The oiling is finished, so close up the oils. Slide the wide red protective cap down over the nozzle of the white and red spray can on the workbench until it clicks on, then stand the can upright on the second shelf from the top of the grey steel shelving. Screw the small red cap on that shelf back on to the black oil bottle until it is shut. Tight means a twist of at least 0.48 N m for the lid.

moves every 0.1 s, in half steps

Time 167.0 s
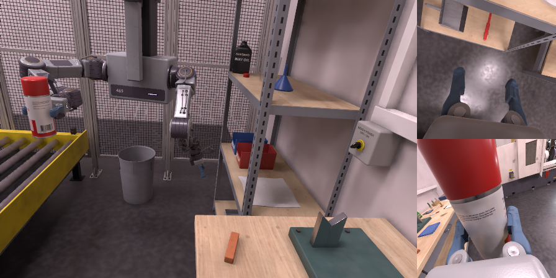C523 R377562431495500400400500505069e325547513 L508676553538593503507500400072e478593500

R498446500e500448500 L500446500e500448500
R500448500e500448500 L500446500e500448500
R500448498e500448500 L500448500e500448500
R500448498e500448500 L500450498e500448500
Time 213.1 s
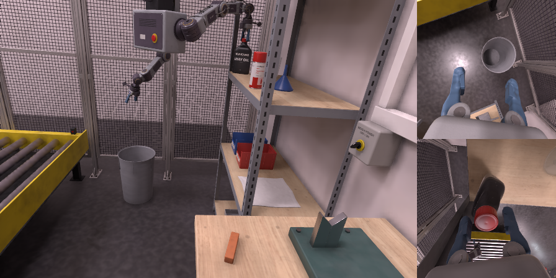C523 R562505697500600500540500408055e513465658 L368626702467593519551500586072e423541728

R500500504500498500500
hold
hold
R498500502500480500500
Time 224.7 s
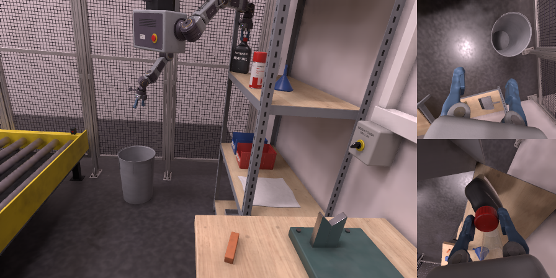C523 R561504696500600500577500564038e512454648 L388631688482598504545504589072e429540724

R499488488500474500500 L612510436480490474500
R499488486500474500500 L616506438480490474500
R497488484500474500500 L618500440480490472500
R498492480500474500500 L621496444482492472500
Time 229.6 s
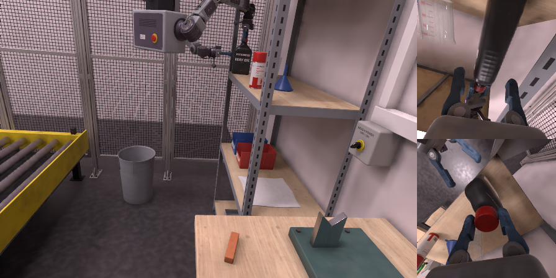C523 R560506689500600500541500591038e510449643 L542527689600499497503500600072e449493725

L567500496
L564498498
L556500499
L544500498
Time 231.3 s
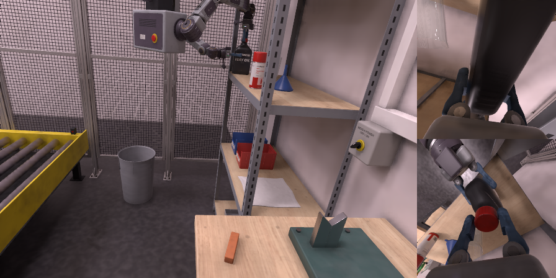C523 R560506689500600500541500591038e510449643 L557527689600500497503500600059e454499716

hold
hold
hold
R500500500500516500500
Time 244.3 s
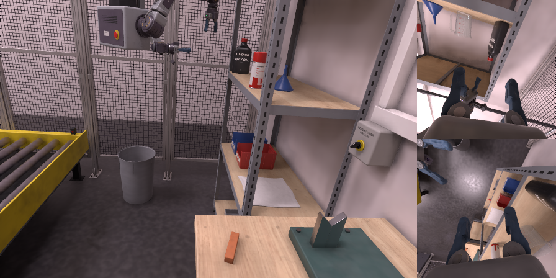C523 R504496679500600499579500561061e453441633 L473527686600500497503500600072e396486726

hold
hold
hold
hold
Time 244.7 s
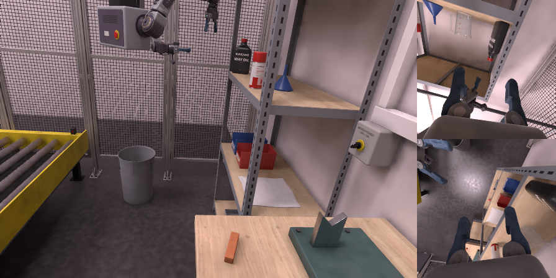C523 R504496679500600499579500561061e453441633 L473527686600500497503500600072e396486726

hold
hold
hold
hold
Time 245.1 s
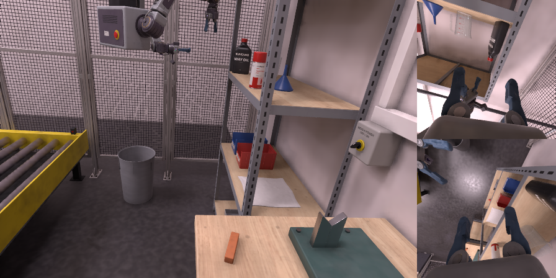C523 R504496679500600499579500561061e453441633 L473527686600500497503500600072e396486726

done
